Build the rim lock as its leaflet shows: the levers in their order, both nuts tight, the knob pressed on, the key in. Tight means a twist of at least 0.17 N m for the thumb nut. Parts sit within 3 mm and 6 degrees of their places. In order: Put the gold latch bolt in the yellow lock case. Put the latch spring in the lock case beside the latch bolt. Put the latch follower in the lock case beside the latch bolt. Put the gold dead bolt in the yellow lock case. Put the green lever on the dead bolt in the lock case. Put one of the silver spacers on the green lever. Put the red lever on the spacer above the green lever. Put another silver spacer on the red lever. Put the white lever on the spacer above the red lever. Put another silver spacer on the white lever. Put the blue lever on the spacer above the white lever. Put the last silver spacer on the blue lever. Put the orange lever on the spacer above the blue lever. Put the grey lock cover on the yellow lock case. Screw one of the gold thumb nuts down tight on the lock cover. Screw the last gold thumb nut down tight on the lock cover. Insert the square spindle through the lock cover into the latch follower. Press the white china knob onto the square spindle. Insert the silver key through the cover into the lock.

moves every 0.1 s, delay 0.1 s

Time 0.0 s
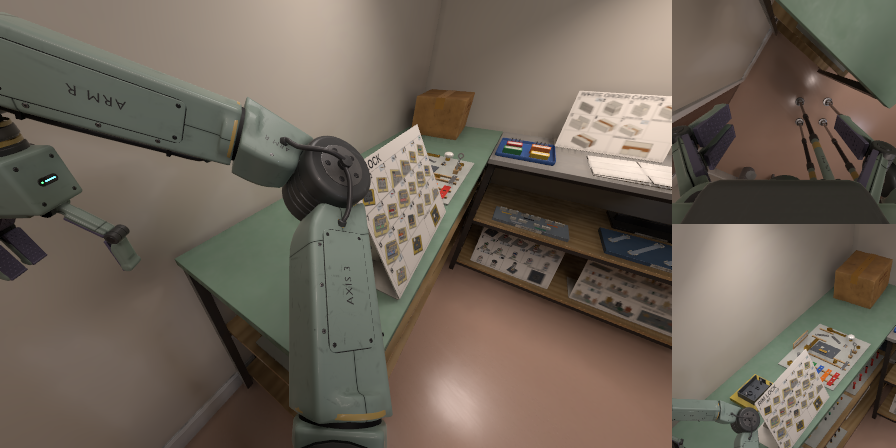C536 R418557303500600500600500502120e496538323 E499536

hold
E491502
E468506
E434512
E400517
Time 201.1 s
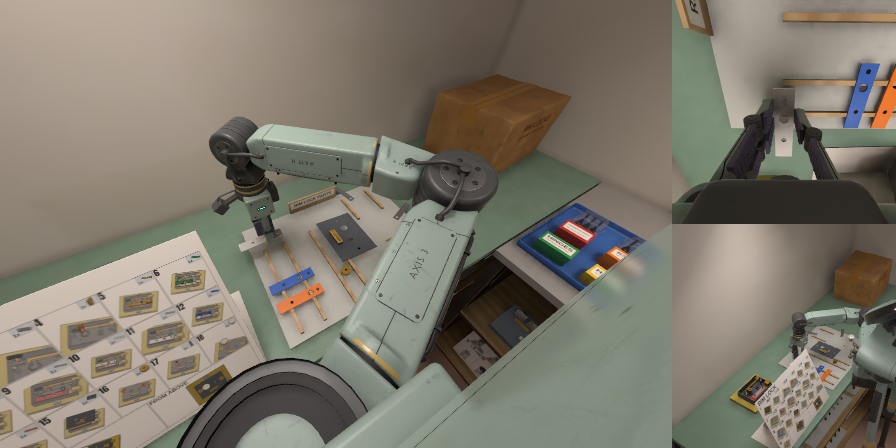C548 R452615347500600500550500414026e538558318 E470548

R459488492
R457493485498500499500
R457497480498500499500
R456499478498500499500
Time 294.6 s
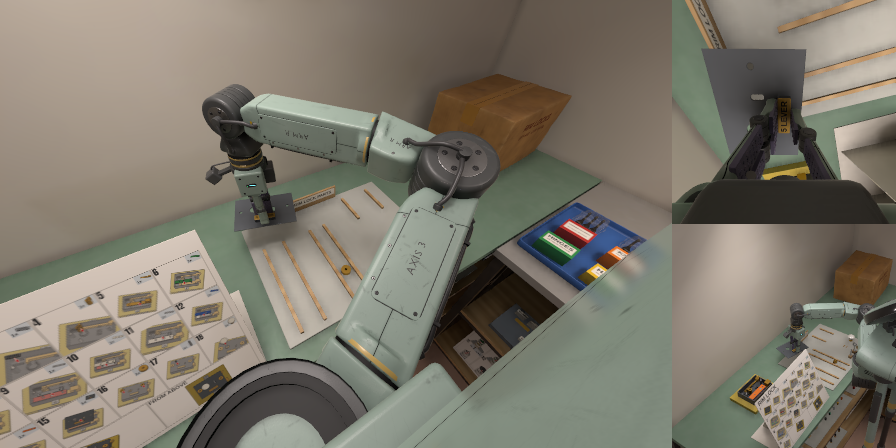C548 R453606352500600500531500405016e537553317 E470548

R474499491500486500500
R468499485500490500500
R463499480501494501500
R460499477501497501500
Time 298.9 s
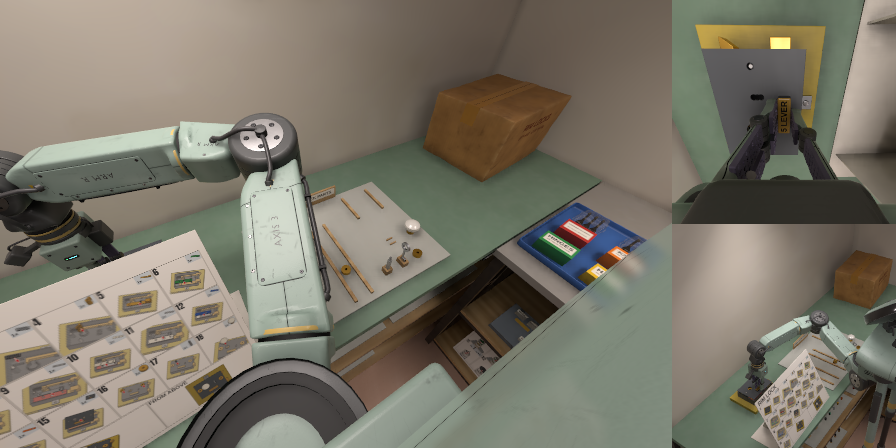C548 R385615314501600500551500414016e474552329 E470548

R500503499
R500502500
R500502500
R500502500
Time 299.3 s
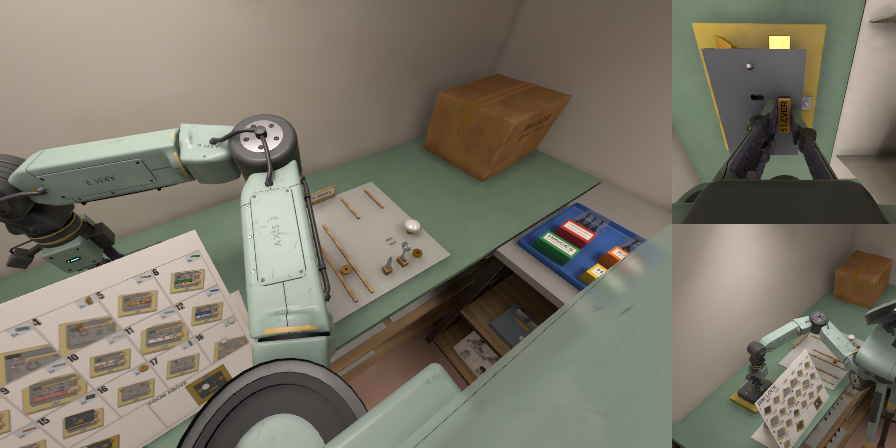C548 R385616314501600500551500414016e474552329 E470548

R500502500
hold
hold
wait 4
R500500500500500500515
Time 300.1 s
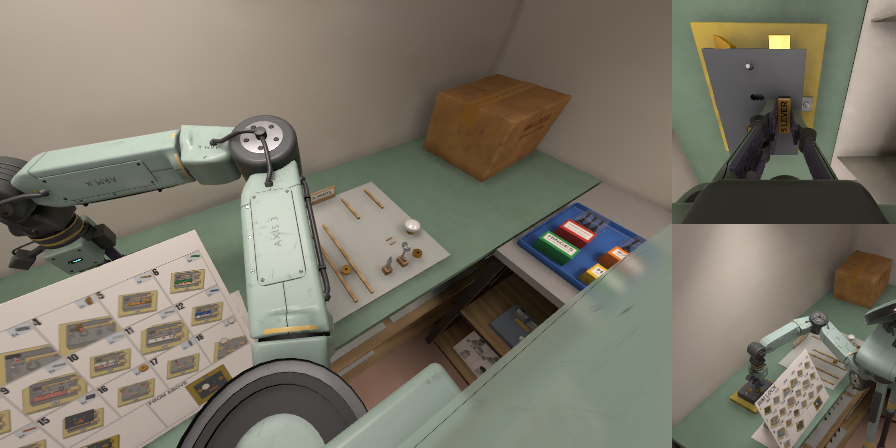C548 R385617314501600500551500414016e474553329 E470548

R500500500500500500511
hold
hold
hold
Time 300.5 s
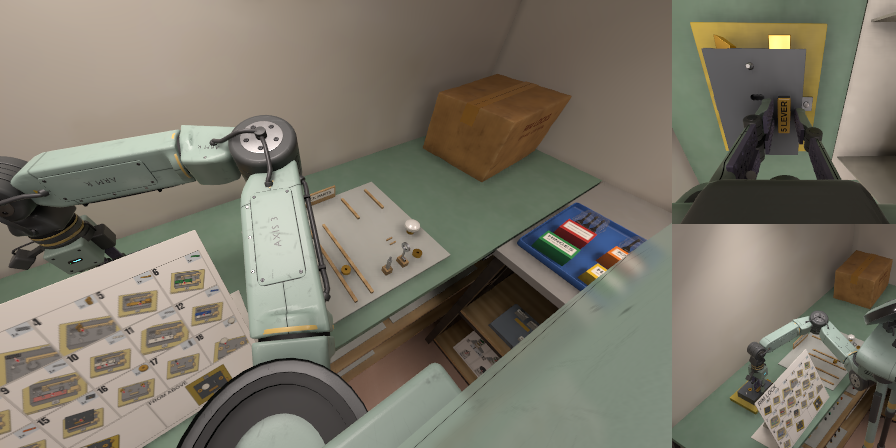C548 R385617314501600500551500414027e474553329 E470548

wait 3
R500498500
R501494501
R503488502
R507483504
R515482509
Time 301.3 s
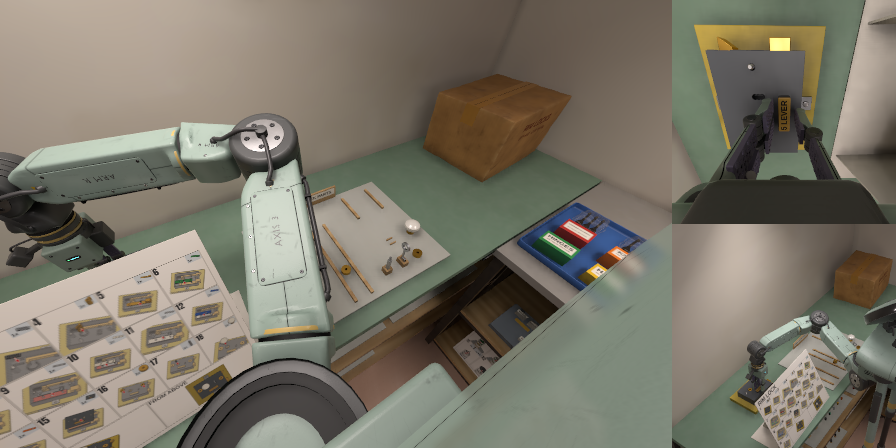C548 R386613314501600500551500414027e476551328 E470548

R524485514499500499504
R533490519
R540495522500500500500
R546498525
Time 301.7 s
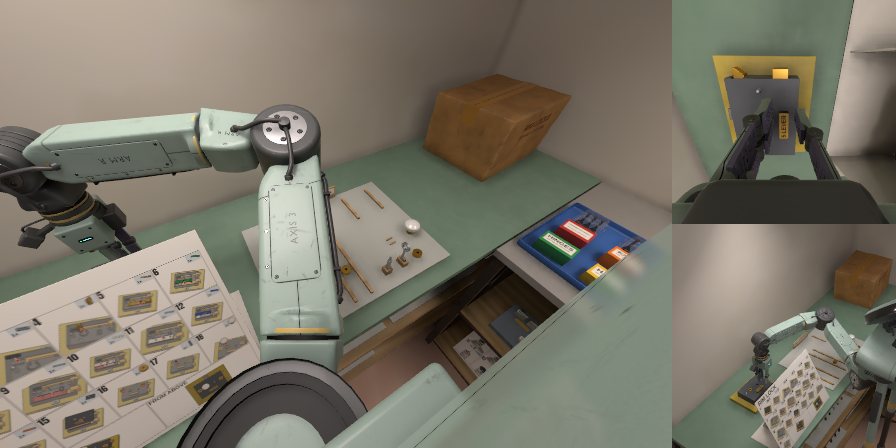C548 R397608321501600500551499414031e489549329 E470548

R547500525
R548502526
R547502525
R547501525
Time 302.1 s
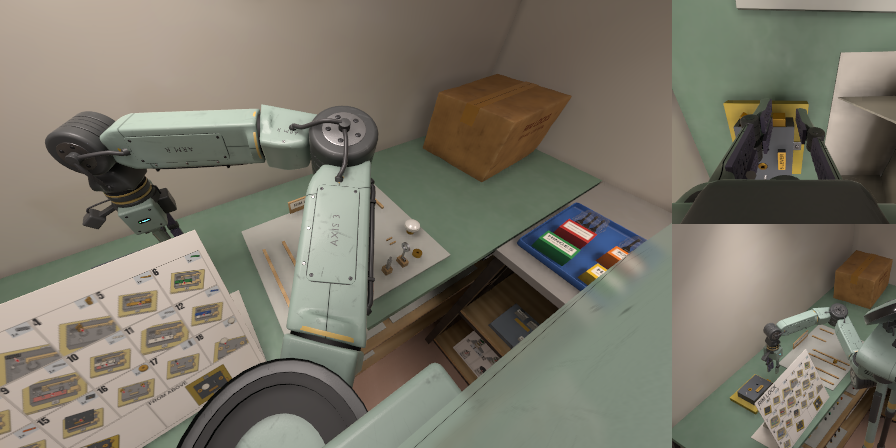C548 R417608331500600500551500414031e509550328 E470548

R547501525500500499505
R547501525
R546501525
R545501522
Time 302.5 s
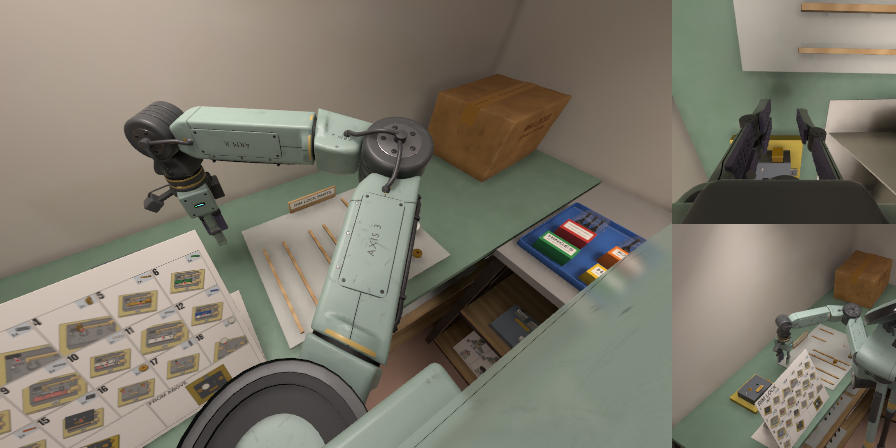C548 R436608342501600500551500414036e526553323 E470548

R547502519500499500500
R547503510
R547504500500498499500
R548505489500497499503
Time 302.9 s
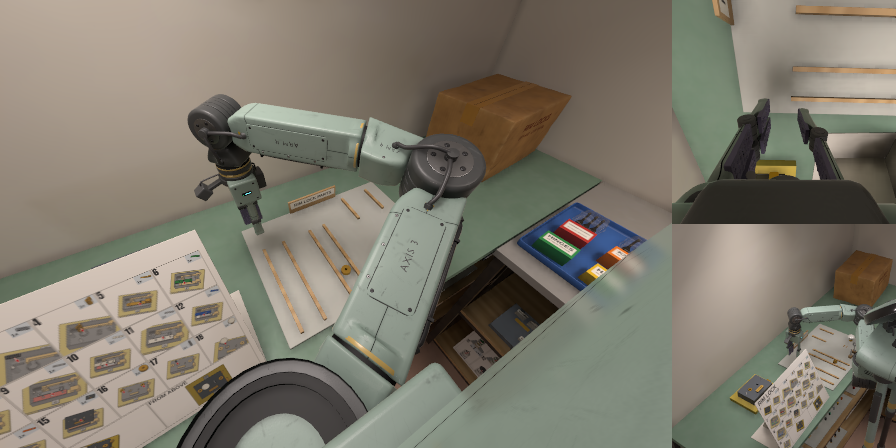C548 R455609348500600500552500415036e542555315 E470548

R548506483500497500500
R549507480500497500497
R549507480500497500500
R549507480500497500500
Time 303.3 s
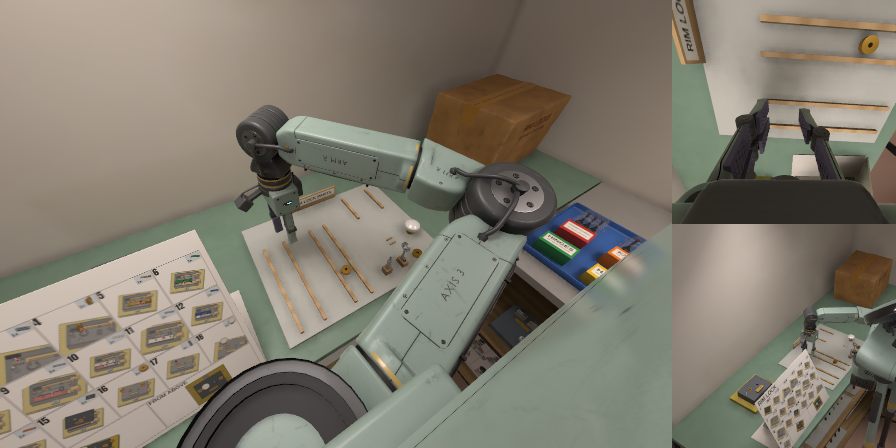C548 R475612341500600501556501417036e559559300 E470548

R549507480499497500500
R547507481499497500500
R545507483500497499500
R534510486500498499500
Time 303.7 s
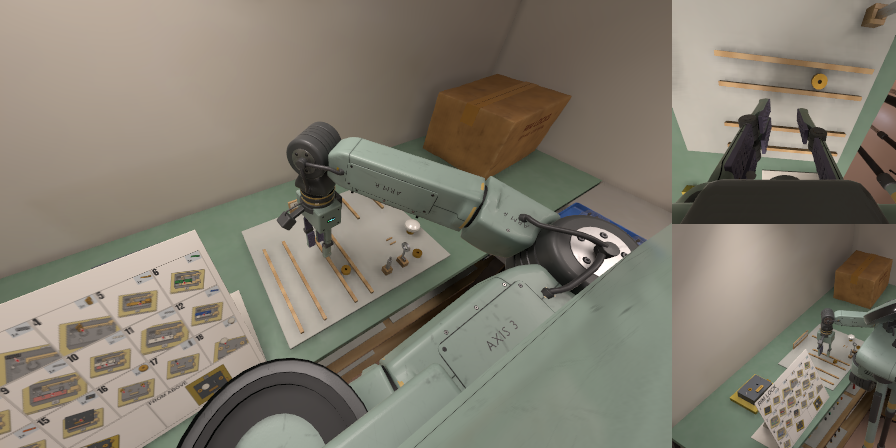C548 R495615333499600501560501420034e572565281 E470548

R525514489
R514518493499499500500
R509518496
R504514498
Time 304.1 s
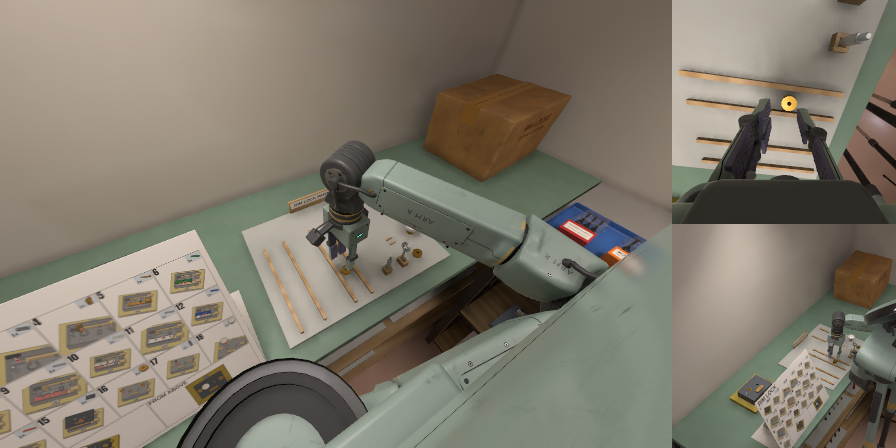C548 R505621329499600501561501421034e576570272 E470548

R502509499
R501504499
hold
hold
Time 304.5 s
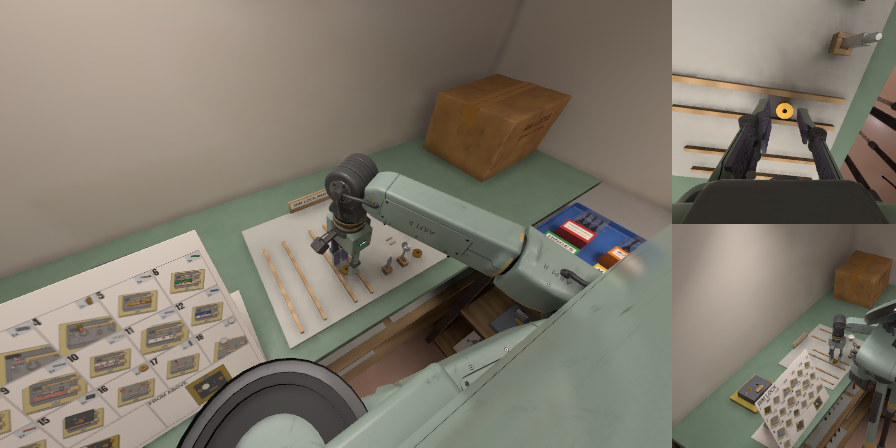C548 R506624328499600500561501421034e576571272 E470548

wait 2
R500501500
R500502500500500500503
R499504499
R499506499500501499497
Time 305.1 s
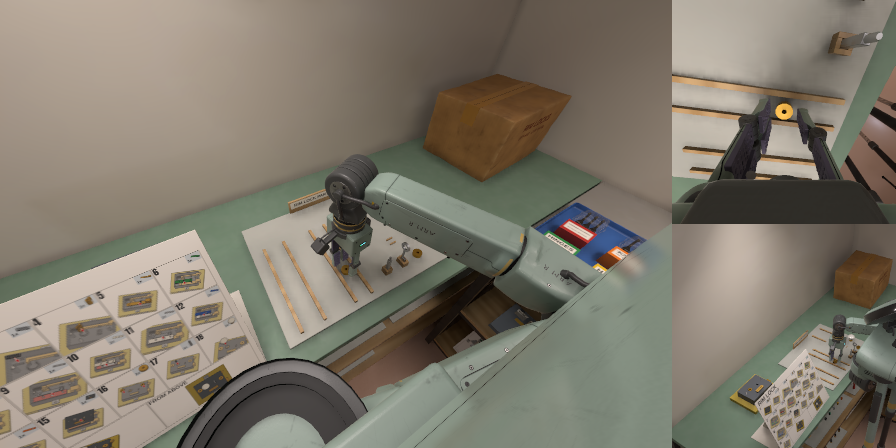C548 R506625328500600501561501421037e576571272 E470548

R500507499
R500506500
R500504500
R500502500500500500504
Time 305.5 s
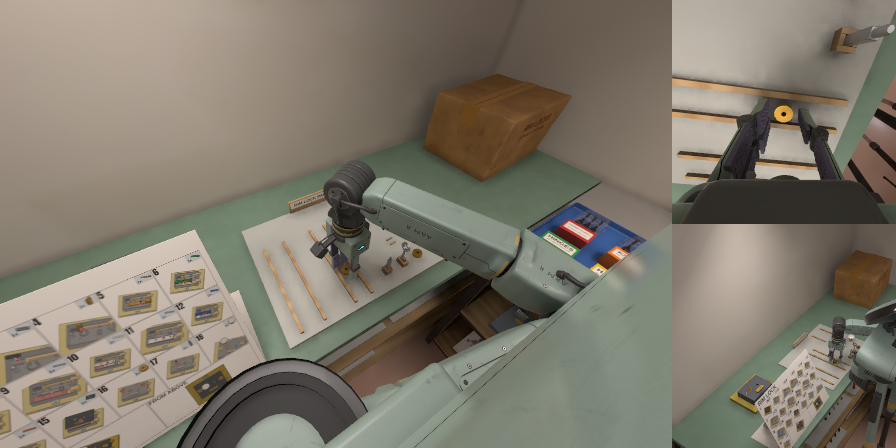C548 R505627328500600500561500421037e576572272 E470548

hold
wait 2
R501501500
R501502500
hold
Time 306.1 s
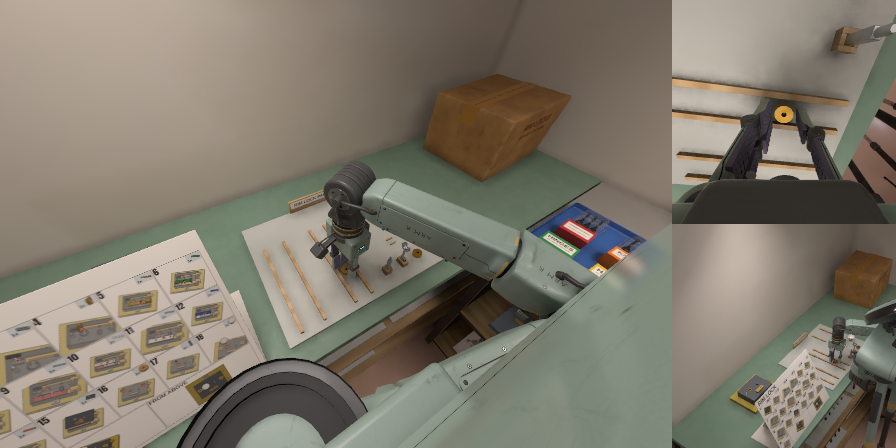C548 R506627328500600501561500421031e577572272 E470548

hold
R501502500499500499483
hold
hold
hold
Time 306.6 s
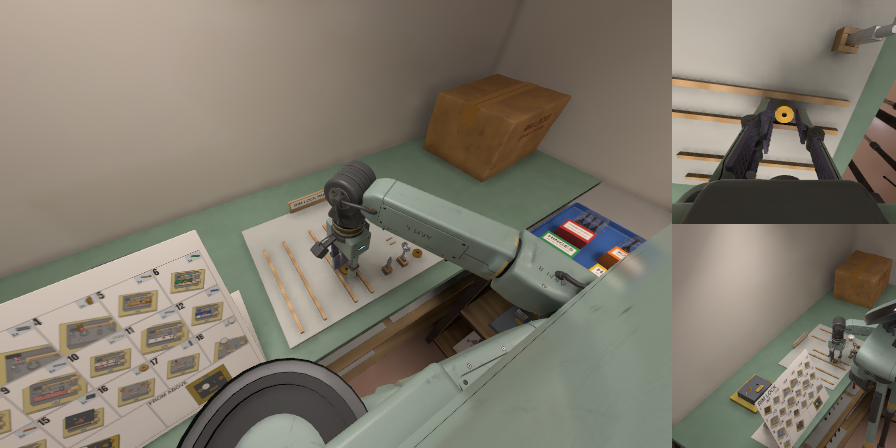C548 R506627328500600500561500420025e576572272 E470548

hold
hold
hold
hold
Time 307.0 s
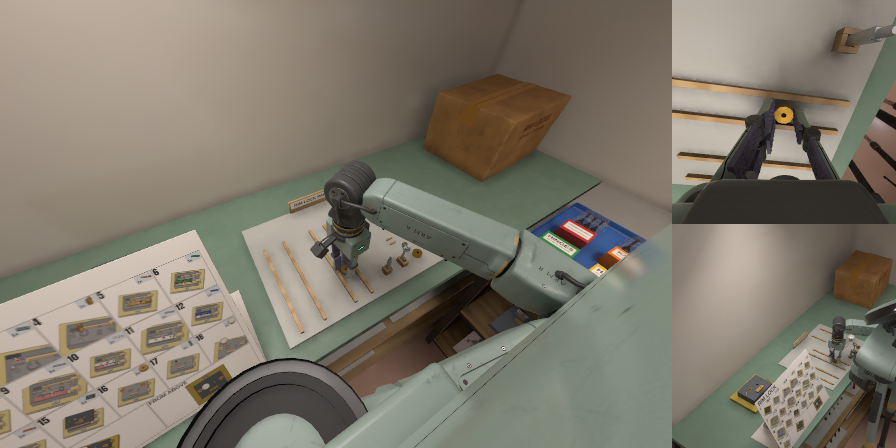C548 R506627328500600500561500420023e576572272 E470548

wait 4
R501501499
R501500499
R500499499
R500497500
R500494501
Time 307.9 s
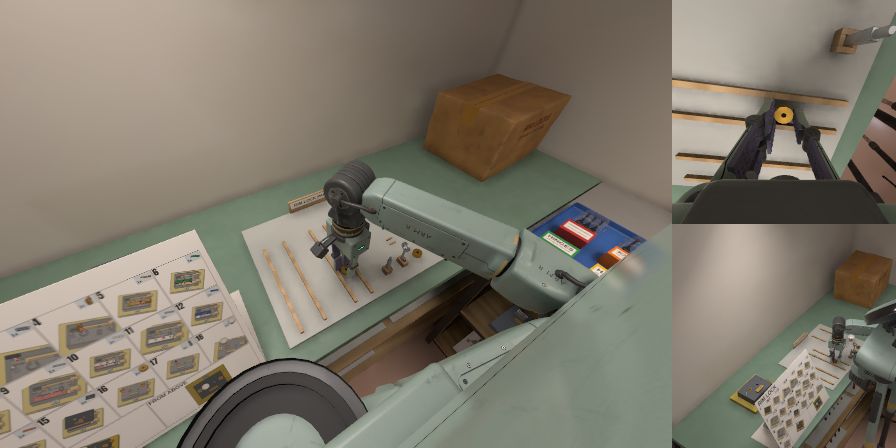C548 R506627328501600500561499421023e576571272 E470548

R500492501
R499491501
R499490500
R499492500
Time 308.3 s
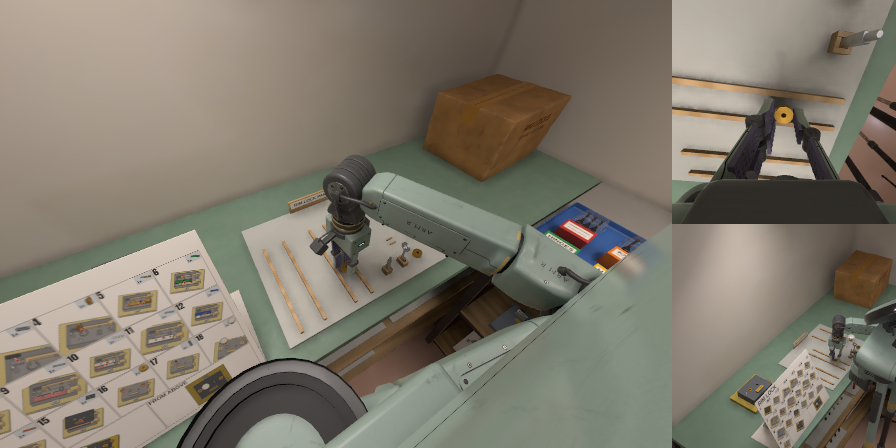C548 R505624328501600500561499421023e576569273 E470548

R500494501
hold
hold
hold
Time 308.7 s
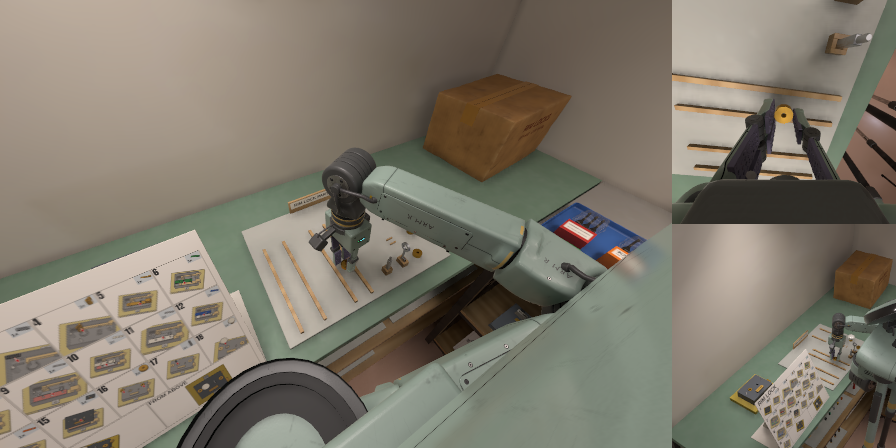C548 R505622328501600500561499421023e576569273 E470548

R497497502500499500500
R492492505500497500500
R486485510500494500500
R481480514500491500500
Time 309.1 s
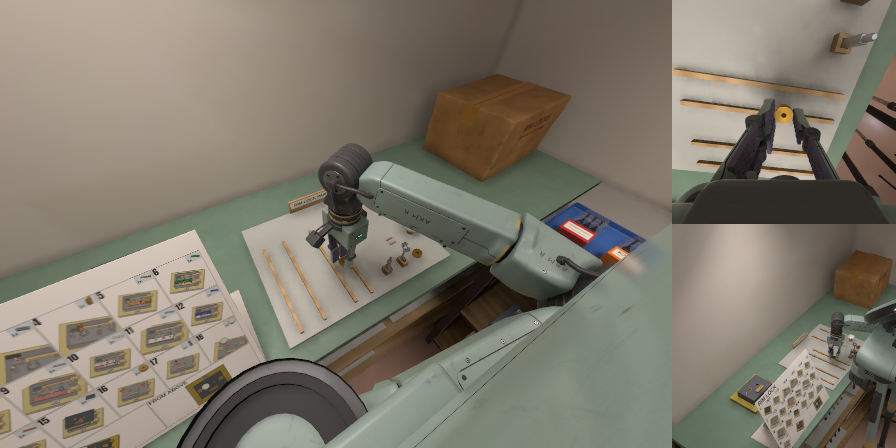C548 R502618331501600500564499423023e574567277 E470548

R476479515500488500500
R473482515500486500500
R472487514500484500500
R472492514500483500500
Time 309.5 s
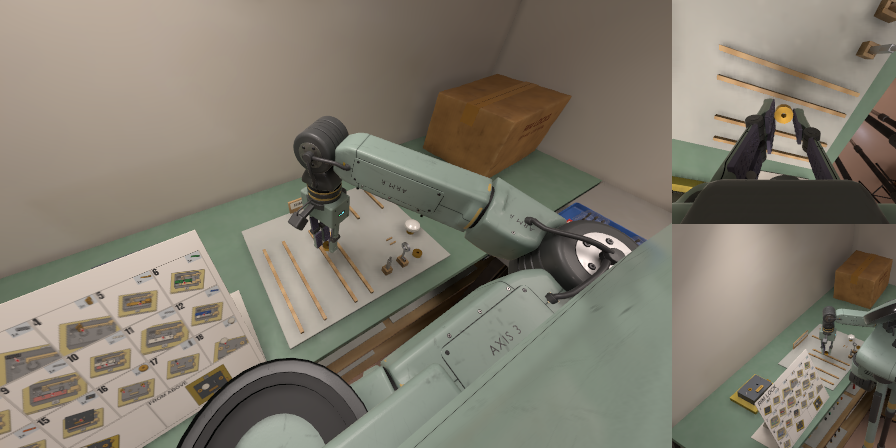C548 R492611337501600499578499437023e567563290 E470548

R471495514500482501500
R470497513500481501500
R470497513501481501500
R470496513501481500500
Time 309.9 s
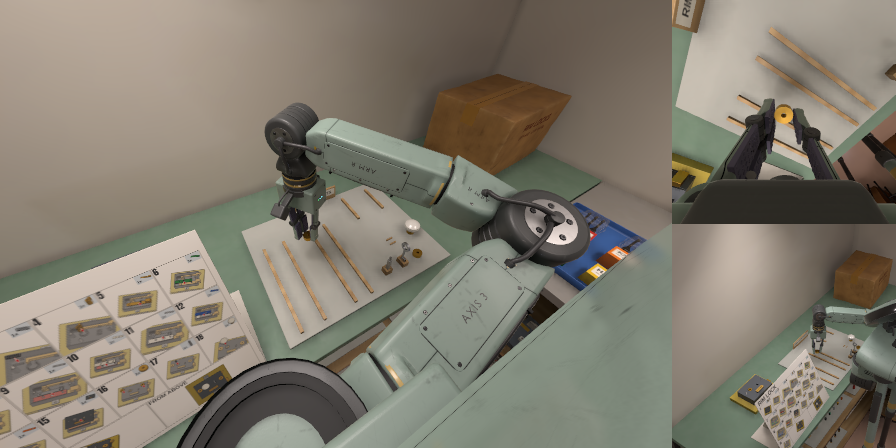C548 R479609342501600499592499460023e558562302 E470548

R471496513500481500500
R471497512500481500500
R471497512500481501500e477497520
R471496512501481501500e476486516
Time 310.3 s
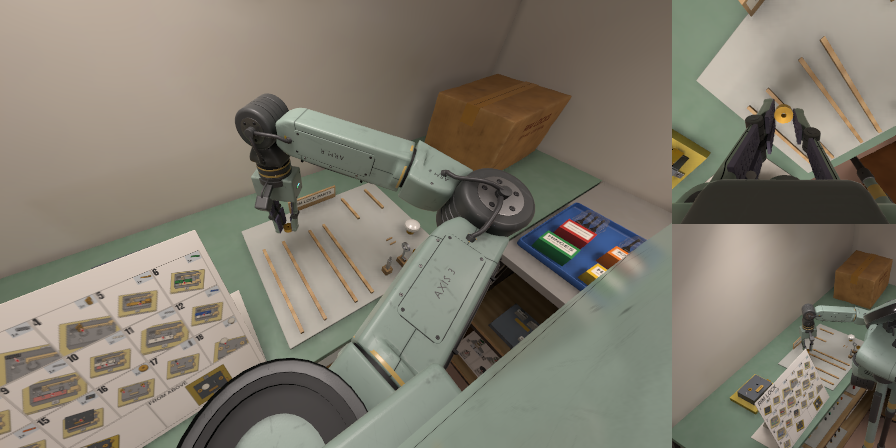C548 R467608347501600499599499487023e548561312 E470548

R471496512501482500500
R471496512501481500500
R470497509500481500500
R471498505500482501500
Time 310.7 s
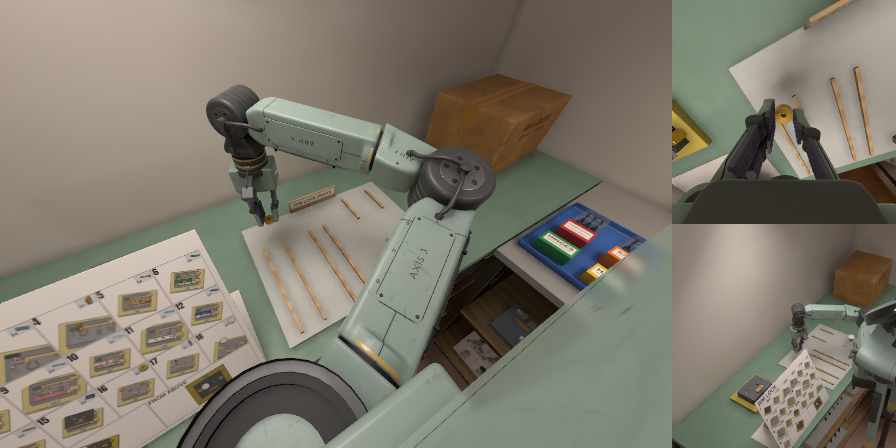C548 R455606352501600500599499514023e537558319 E470548

R471498498500481501500
R472500493500481500500
R471500490500481500500
R471501489500481501500
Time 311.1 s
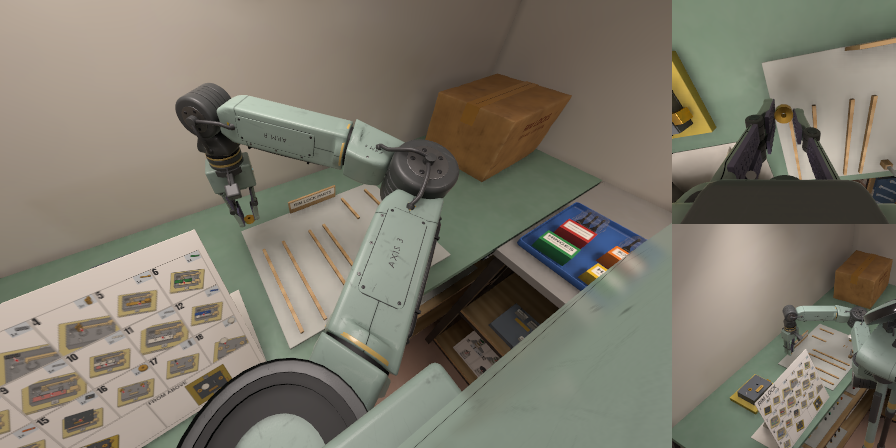C548 R443606350501600500592499540023e528559324 E470548

R470500488500481501500
R471500488500481501500
R471500488500481500500
R471500489500481501500
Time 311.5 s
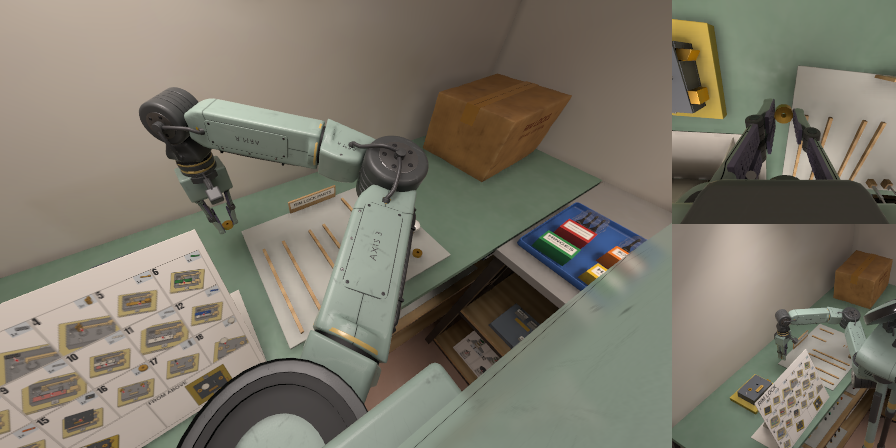C548 R431606345500600500577500564023e518560328 E470548

R472500489501482501500
R471500488501481501500
R471500488500481500500
R470500488500481500500
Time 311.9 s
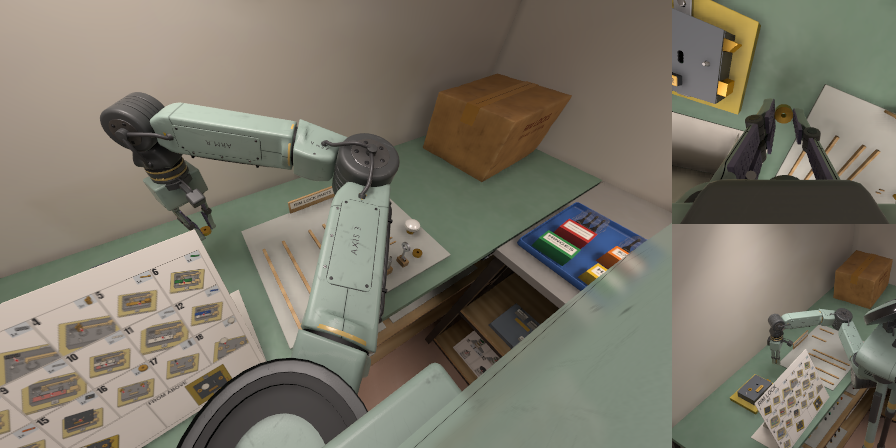C548 R419606340500600500557500582023e508560331 E470548

R470500489500481500500
R471500489500481501500
R472500488500481501500
R472501488501482501500
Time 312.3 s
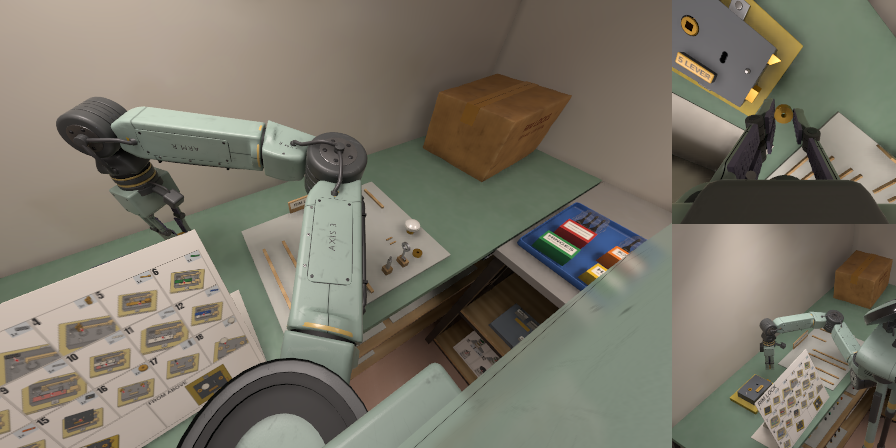C548 R407606335499600500532501595023e496561332 E470548

R474503489501486500500
R476505489500488500500
R480508491500492500500
R483509492500495501500
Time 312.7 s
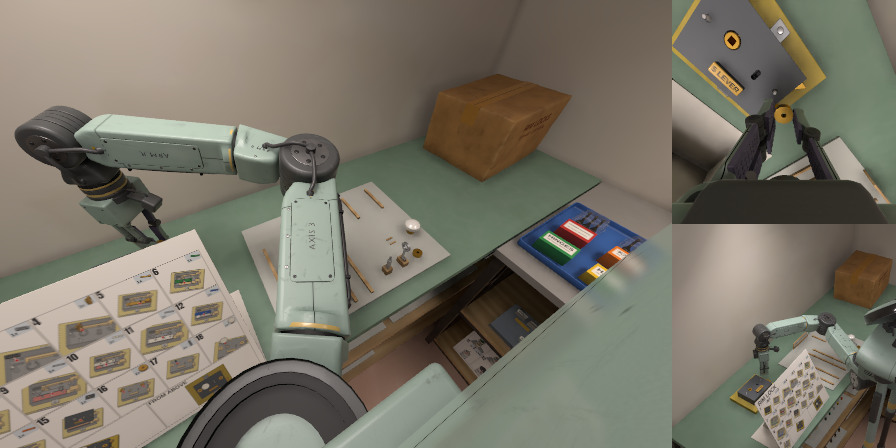C548 R397608331500600500515500599023e486562333 E470548

R488508494500497501500
R493505497500498500500
R496502499
R498501499
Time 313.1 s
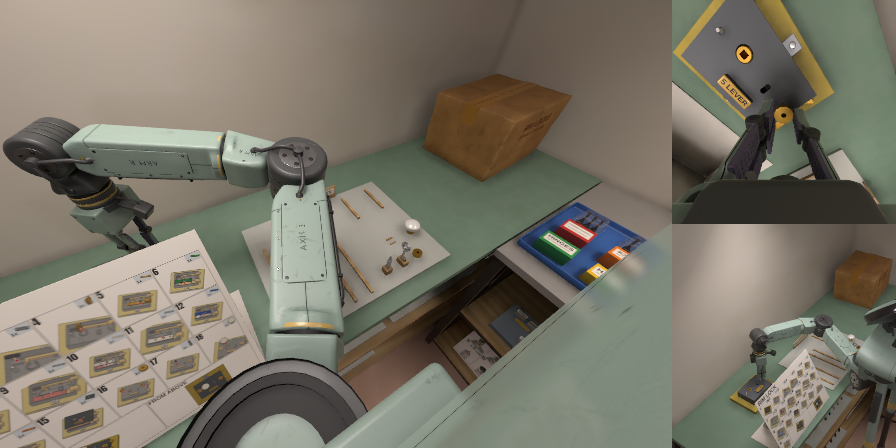C548 R393610329500600500512500599023e482563332 E470548

hold
hold
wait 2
R501501500
R501502501
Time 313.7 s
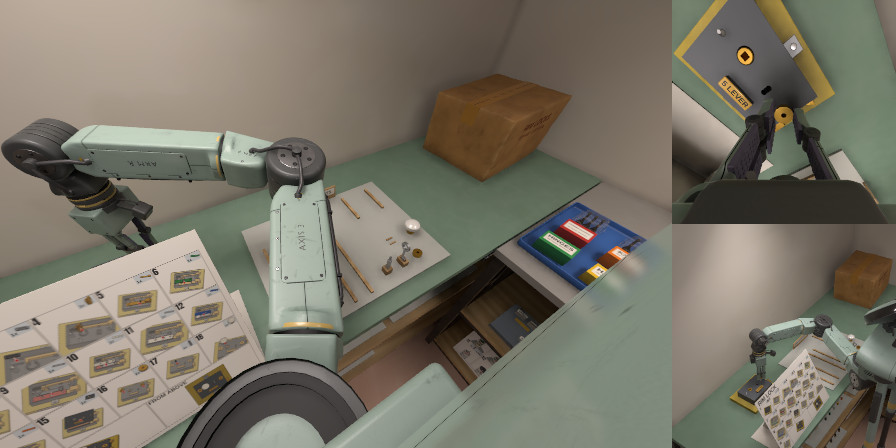C548 R393611329500600500512500599023e483563333 E470548

R501502501
R500502501
R500503500
R500503500
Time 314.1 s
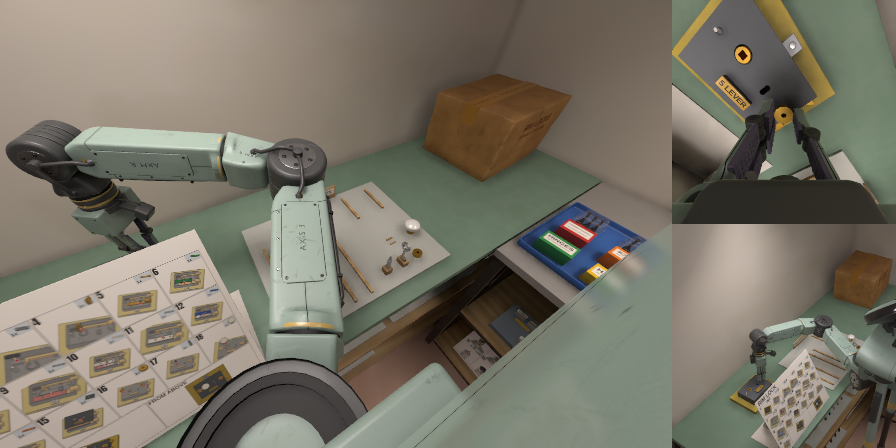C548 R393612330500600500512500599023e483564333 E470548

R500503500
R500503500
R500503500
hold
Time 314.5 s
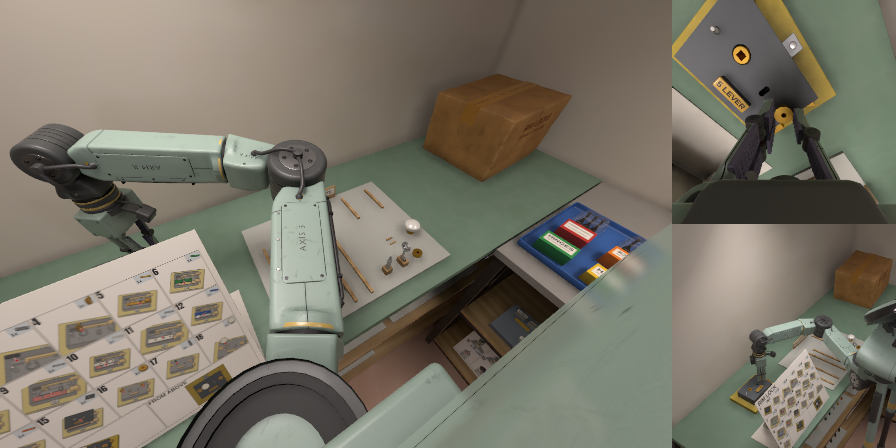C548 R393613330500600500512500599023e483564333 E470548

R500501500
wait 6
R500501500
hold
R501502500
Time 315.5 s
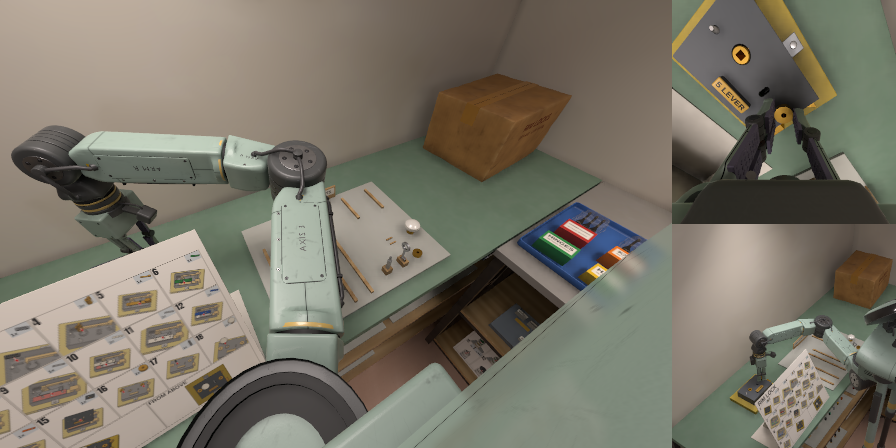C548 R393614330500600500512500599023e483565333 E470548

hold
R500501500
hold
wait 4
R501502500500506500500
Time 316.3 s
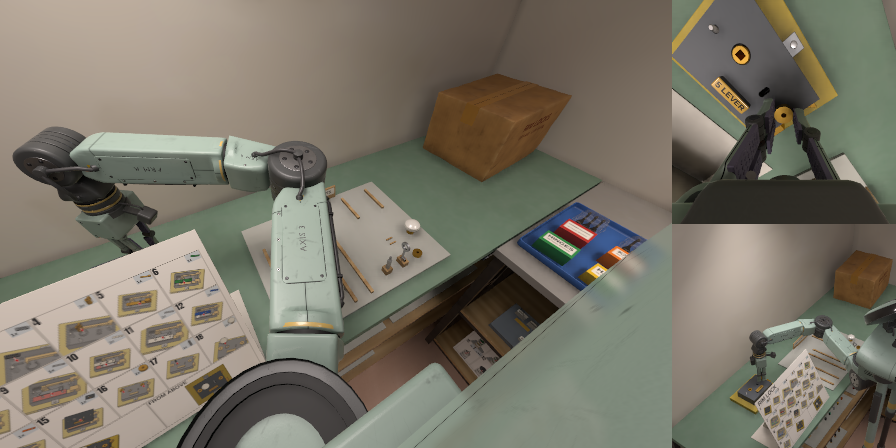C548 R393614330500600500512500599023e483565333 E470548

R501502500500513500500
R500502500500525500500
R500502500500536500500
R500502500500542500500
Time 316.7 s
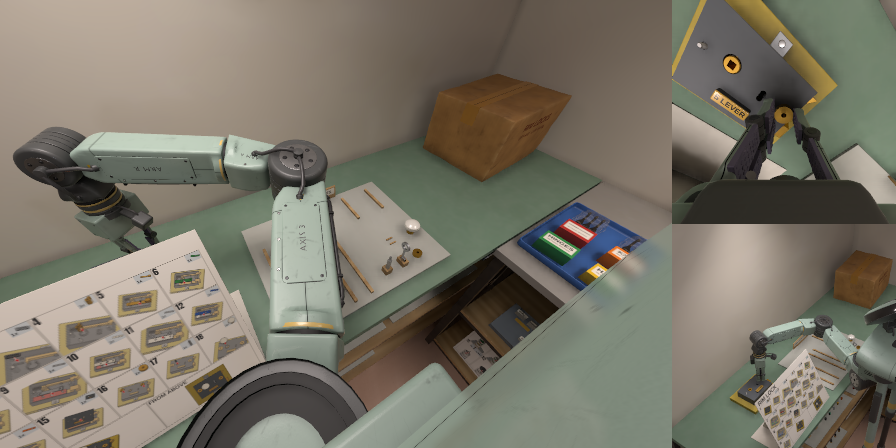C548 R393614330499600500544500590023e483564333 E470548

R500502500500545500500
R500502500500547500500
R500502500500547500500
R500501500500547500500
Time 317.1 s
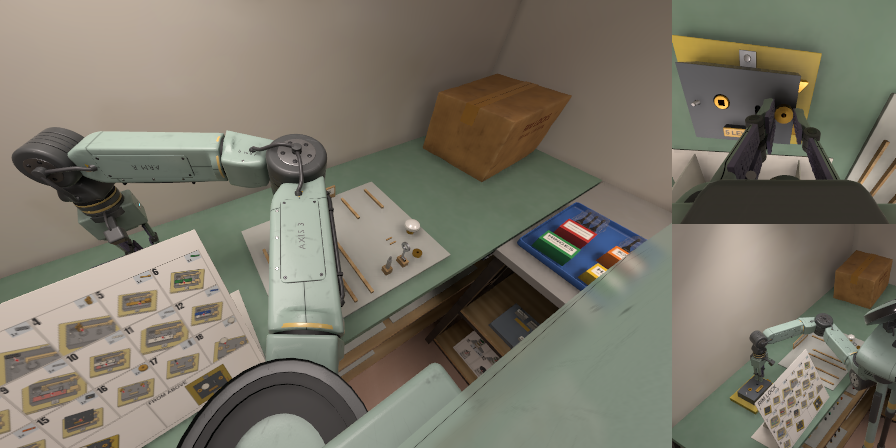C548 R393614330500600501589500545023e483561332 E470548

R500501500500547501500
R501501500500547501500
R501501501500547500500
R501501501499547500500
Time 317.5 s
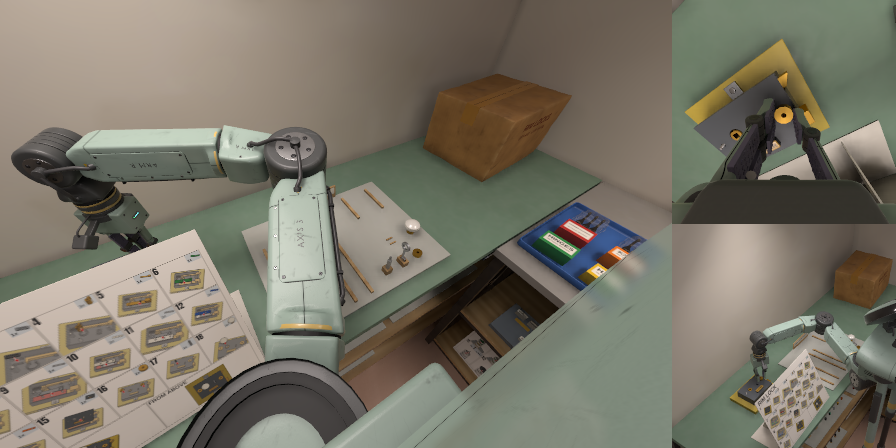C548 R393614330500600501598500481023e484558332 E470548

R501501500500548500500
R501501500500547500500
R501501500500547500500
R501501500500547500500
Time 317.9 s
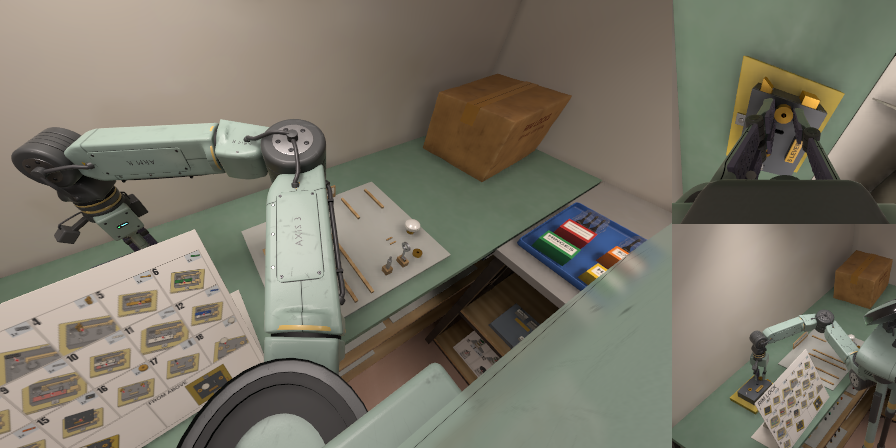C548 R393614330500600500564501423023e484554331 E470548

R501501500500546500500e500486496
R501501500500545500500
R501501500500541500500
R501501501500532500500
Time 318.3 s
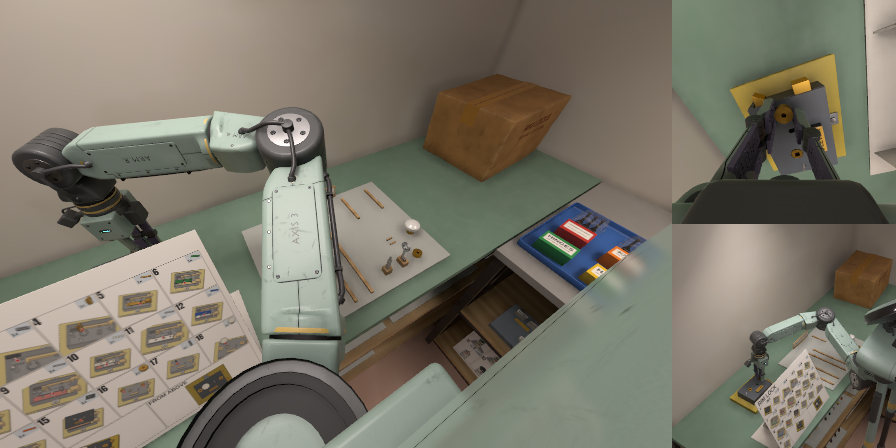C548 R393614330500600501507501400023e484549329 E470548

R501501501500520500500
R501501500500509500500
hold
hold
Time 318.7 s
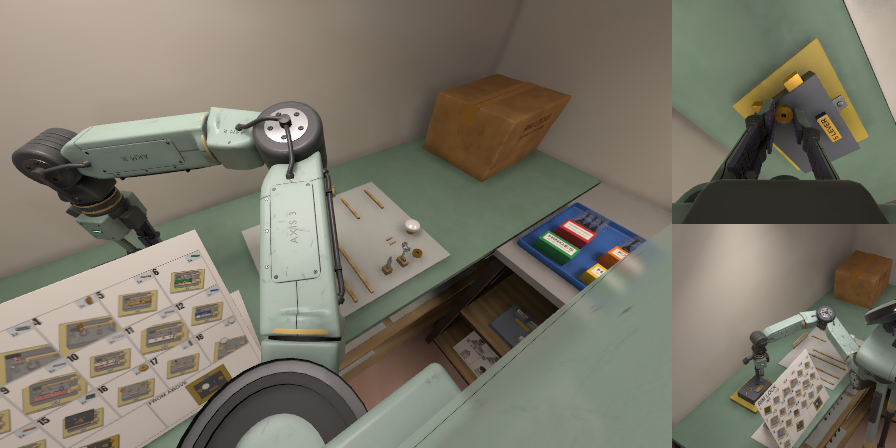C548 R393614329499600501488501401023e484548329 E470548

R501501501500500499500
hold
hold
R501501500500506500500
R501501500500514500500e501507502
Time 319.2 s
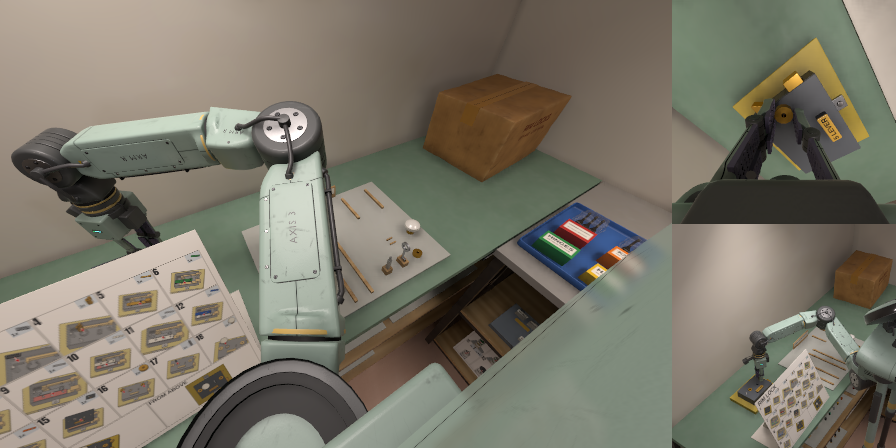C548 R393614330500600501487500401023e484548329 E470548

R501501500500527500500e501510503
R501501501500538500500
R501501500500545500500
R501501500500548500500e500502501
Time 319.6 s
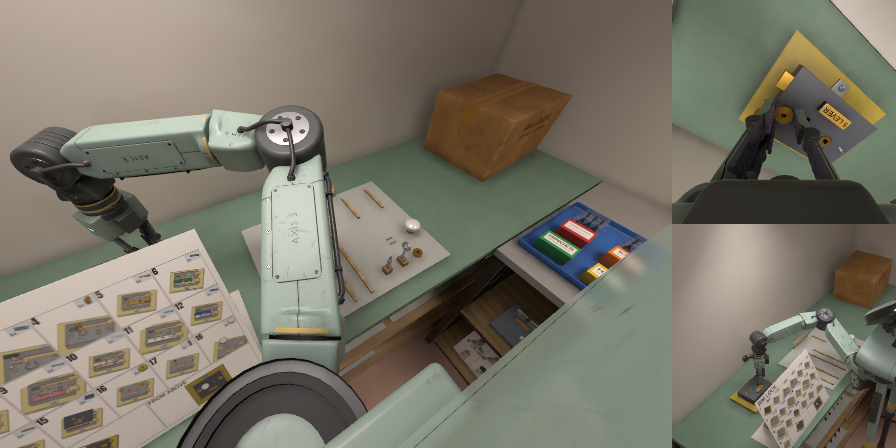C548 R393614330500600501447500416023e484548329 E470548

R501501500499549500500
R501501500499550500500e500499500
R501501500500550500500e501501500
R501501500500551500500e501506502
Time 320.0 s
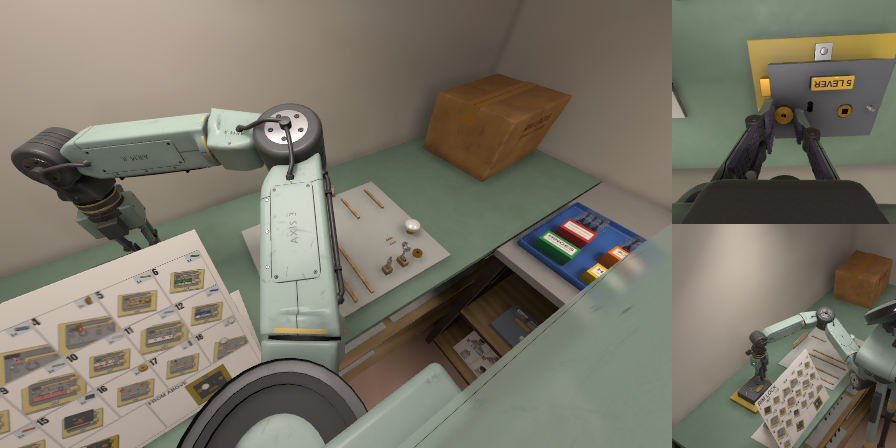C548 R393614330500600500405500469023e484549329 E470548

R501501500500551500500
R501501500499550500500
R501501500499550500500e501502501
R501501500500550500500e501505502
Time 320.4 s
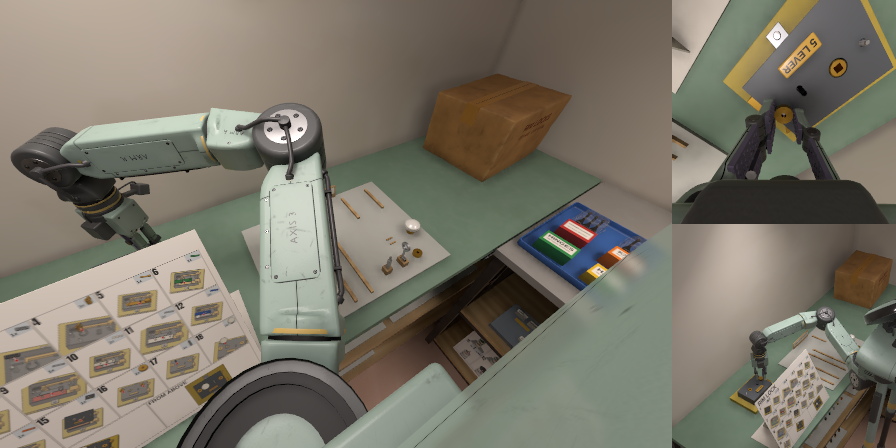C548 R393614330500600500409500540023e484549329 E470548

R501501500500548500500
R501501500500544500500
R501501500500533500500
R501500500500521500500
